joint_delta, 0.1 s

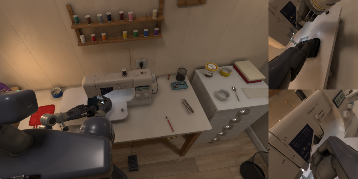R joints 24 -22 -35 114 -67 -29 137, 486 -164 905, 90 36 -24, 37 -93 -1, 0, tips 21 44 80, 17 48 124, 6 43 74, -10 40 66, -22 38 60. L joints 18 -3 -40 117 17 -72 -29, 384 4 820, 15 -9 -99, -63 76 -16, 28, tips 56 -104 74, 27 -143 97, 4 -150 106, -18 -145 98, -40 -123 85. Torso joints 543. Base. Camera -172 -343 1749, 64 -5 -77, -12 -99 -4

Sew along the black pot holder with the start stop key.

R498505501505514495487500t500500500i500500500m500500500r500500500l500500500 L500476505507494505483500t500500500i500500500m500497495r500500500l500500500 B500500500
